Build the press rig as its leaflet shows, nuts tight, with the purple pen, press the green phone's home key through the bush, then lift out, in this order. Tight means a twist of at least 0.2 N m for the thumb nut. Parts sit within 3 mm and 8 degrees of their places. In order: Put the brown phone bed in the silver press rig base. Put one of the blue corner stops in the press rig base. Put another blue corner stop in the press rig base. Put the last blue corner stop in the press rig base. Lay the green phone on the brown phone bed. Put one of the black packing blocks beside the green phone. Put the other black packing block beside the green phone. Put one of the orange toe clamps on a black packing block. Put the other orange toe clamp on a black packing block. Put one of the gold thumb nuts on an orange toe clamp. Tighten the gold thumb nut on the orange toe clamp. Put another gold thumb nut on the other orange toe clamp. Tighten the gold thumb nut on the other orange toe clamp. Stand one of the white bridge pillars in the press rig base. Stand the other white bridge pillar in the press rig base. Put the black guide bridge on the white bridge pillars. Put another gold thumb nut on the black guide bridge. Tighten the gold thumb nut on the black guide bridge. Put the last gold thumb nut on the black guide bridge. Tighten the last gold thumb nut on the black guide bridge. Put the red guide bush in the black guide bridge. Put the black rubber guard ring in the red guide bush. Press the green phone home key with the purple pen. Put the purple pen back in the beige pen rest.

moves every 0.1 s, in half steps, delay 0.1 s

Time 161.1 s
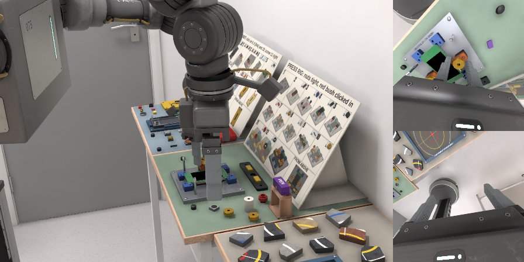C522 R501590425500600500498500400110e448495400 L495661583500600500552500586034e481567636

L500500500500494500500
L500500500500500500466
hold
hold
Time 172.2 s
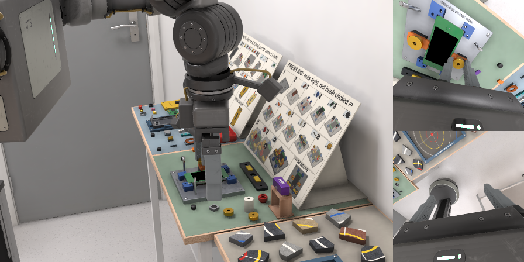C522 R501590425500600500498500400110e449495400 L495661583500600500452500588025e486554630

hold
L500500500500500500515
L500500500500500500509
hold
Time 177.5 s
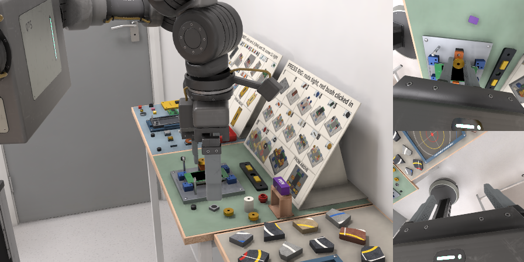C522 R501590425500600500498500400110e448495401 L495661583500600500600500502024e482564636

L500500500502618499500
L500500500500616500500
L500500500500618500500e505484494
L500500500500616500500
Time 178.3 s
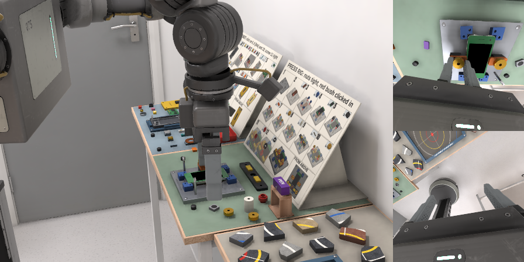C522 R501590425500600500498500400110e449495400 L495661583500600500485500401024e484557632

L500500500500618500500
L500500500500618500500
L500500500500618500500e502494499
L500500500500616500500
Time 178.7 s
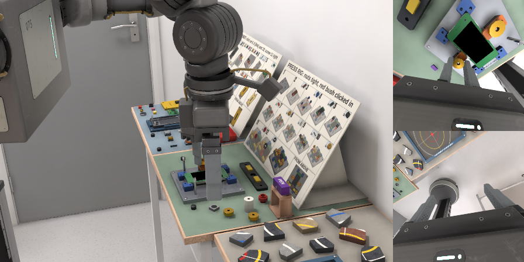C522 R501590425500600500498500400110e449495400 L495661583500600500417500445024e485555631

L500500500500616500500
L499500498500618500500e500502500
L497500500500616500500
L497500500500616500500
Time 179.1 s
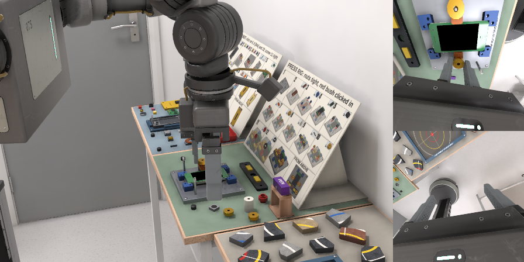C522 R501590425500600500498500400110e448495400 L495661583500600500401500513024e485555631

L497500500500616500500
L499500498500616500500
L499500498500594500500
L499500498500550500500
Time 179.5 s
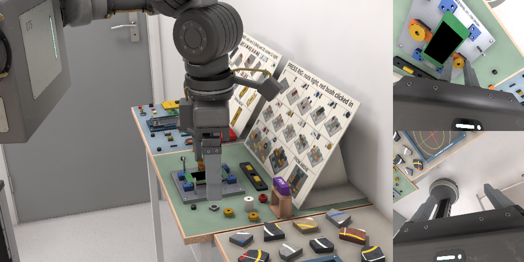C522 R501590425500600500498500400110e448495400 L495661583500600500441500581024e486553630

hold
hold
hold
L497500500500500500514
L497500500500500500509
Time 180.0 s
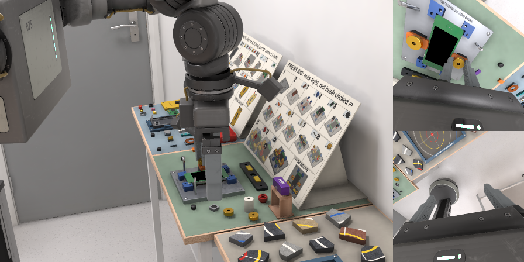C522 R501590425500600500498500400110e448495400 L496661583500600500452500588024e486552629

hold
hold
L500500500500474500500
L500500500500430500500
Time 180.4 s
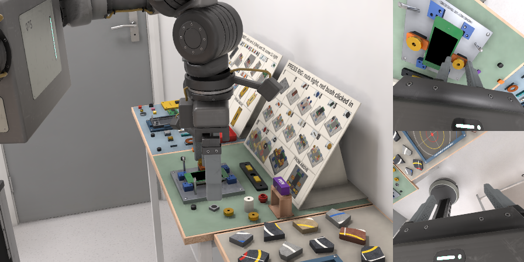C522 R501590425500600500498500400110e448495400 L495661583500600500451500587033e486552629

L501500502500398500500
L503498500499386498500
L500498500499382498500e494512512
L500500500500382500500
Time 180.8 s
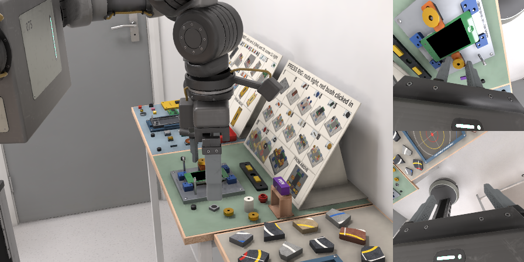C522 R501590425500600500498500400110e448495400 L495661583500600500403500525033e485556632

L500500500500382500500
L500500500500384500500
L500500500500382500500
L498500501500384500500e496510505
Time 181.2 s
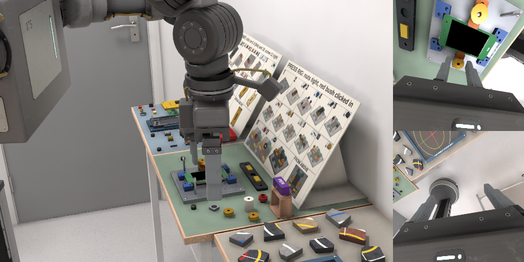C522 R501590425500600500498500400110e448495400 L495661583500600500416500446033e484560633

L498500501500384500500
L500500500500384500500
L500500500500382500500
L500500500500382500500
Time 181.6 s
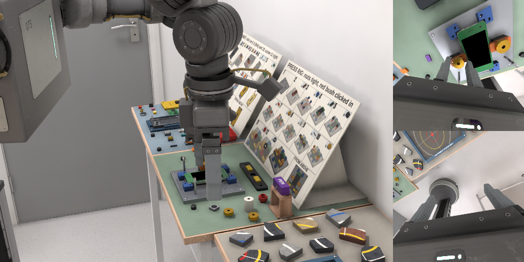C522 R501590425500600500498500400110e449495400 L495661583500600500472500404033e483561634

L500500500500382500500e497512502
L500502500500384500500
L500500500500382500500
L500500500500382500500
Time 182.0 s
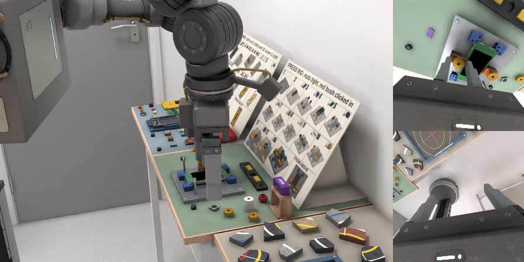C522 R501590425500600500498500400110e448495400 L495661583500600500552500414033e482564635

L500500500500384500500
L500500500500384500500e497512500
L500500500500382500500e502498496
L500500500500382500500e503492498
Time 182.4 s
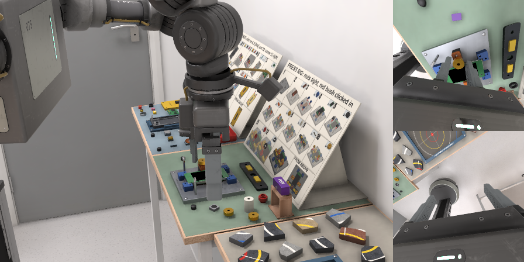C522 R501590425500600500498500400110e448495400 L495661583500600500599500490033e481568636

L500500500500382500500
L497500500500382500500e498506501
L498500501500384500500e500502497
L500500500500382500500e503492498
